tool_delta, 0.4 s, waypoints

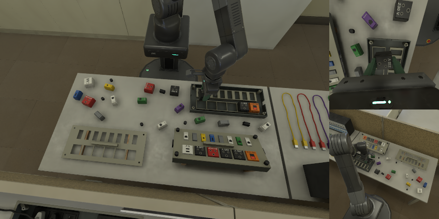R 169 623 364, -1 100 0, -5 0 100, 44. Base. Camera 1430, -2 91 42, 100 2 0

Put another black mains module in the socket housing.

R371461503500499515489 B500500500
